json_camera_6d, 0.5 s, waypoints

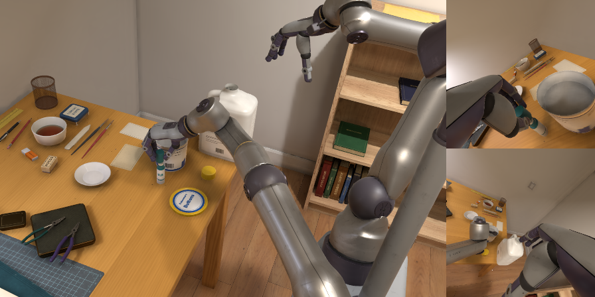R 168 -210 1214, -8 77 63, -64 -53 56, 106, tips 16 -12 136, 28 115 137, 5 116 138, -18 116 134. L -189 16 1444, -23 73 64, 94 34 -5, 18, tips 17 -34 136, 24 -68 138, 6 -68 138, -13 -63 134. Camera 1054, 8 -77 -63
{"right": {"position": [0.168, -0.210, 1.214], "rotation": [-0.762, 0.358, -0.540, -0.642, -0.527, 0.557], "gripper": 0.106, "thumb": [0.016, -0.012, 0.136], "index": [0.028, 0.115, 0.137], "middle": [0.005, 0.116, 0.138], "ring": [-0.018, 0.116, 0.134]}, "left": {"position": [-0.189, 0.016, 1.444], "rotation": [0.253, -0.595, 0.763, 0.939, 0.340, -0.046], "gripper": 0.018, "thumb": [0.017, -0.034, 0.136], "index": [0.024, -0.068, 0.138], "middle": [0.006, -0.068, 0.138], "ring": [-0.013, -0.063, 0.134]}}

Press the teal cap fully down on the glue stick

{"right": {"position": [0.168, -0.209, 1.214], "rotation": [-0.762, 0.358, -0.540, -0.642, -0.527, 0.557], "gripper": 0.106, "thumb": [0.016, -0.012, 0.136], "index": [0.028, 0.115, 0.137], "middle": [0.006, 0.116, 0.138], "ring": [-0.018, 0.116, 0.134]}, "left": {"position": [-0.187, 0.023, 1.448], "rotation": [0.253, -0.600, 0.759, 0.944, 0.326, -0.057], "gripper": 0.003, "thumb": [0.018, -0.044, 0.134], "index": [0.023, -0.061, 0.136], "middle": [0.005, -0.065, 0.137], "ring": [-0.013, -0.063, 0.134]}}
